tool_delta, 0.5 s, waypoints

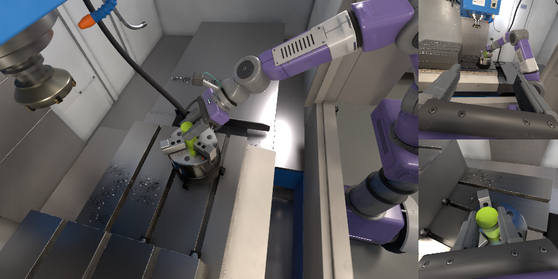R -106 443 363, -79 59 -19, -23 0 97, 34. L 698 202 11, -91 7 40, 41 4 91, 94. Camera 639, -8 80 59, 100 10 0

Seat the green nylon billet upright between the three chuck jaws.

R498500501502500499520 L500500500
